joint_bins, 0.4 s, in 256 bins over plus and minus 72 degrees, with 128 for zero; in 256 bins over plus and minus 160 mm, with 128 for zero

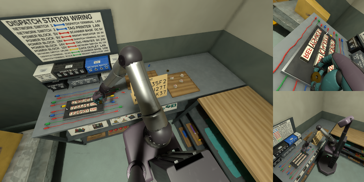R joints -10 51 21 99 54 19 -109, 474 317 45, 1 1 -100, 18 98 1, 21, tips 16 26 125, 24 63 125, 6 61 125, -10 43 56, -22 42 51. Torso joints 759. Base. Camera 10 131 773, 54 -18 -83, -32 -95 0

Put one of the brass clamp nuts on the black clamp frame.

144 140 162 137 122 69 162 17 128 126 129 128 129 129 128 130 129 128 128 128 128 128 128 127 128 128 128
